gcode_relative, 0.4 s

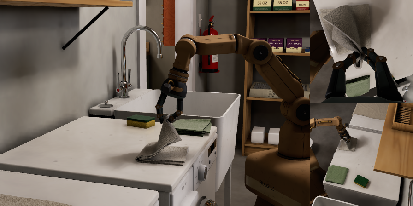R 453 -144 106, 26 -11 -96, 68 -68 26, 2, tips 0 -11 124, 10 5 125, -10 5 124. Camera 1028 967 415, -43 -88 -20, -90 44 -1

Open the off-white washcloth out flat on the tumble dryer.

G91 G1 X43.8 Y-43.3 Z10.0 A-4.2 B-8.6 C-0.2 S0.0
